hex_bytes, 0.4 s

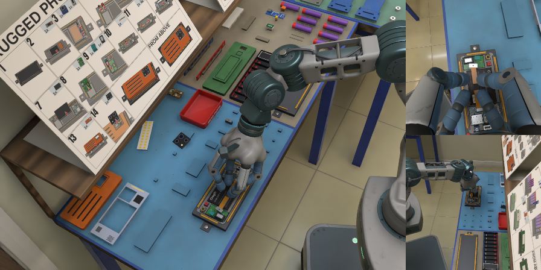R -9 987 559, -31 87 -39, -17 35 92, 23, tips 0 -22 157, 21 0 157, 0 21 157, -21 0 157. Base. Camera 1061, -6 81 58, 100 8 0

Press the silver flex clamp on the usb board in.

8EE70995A8258037E9D86800800800800800800800800800800800800800800800
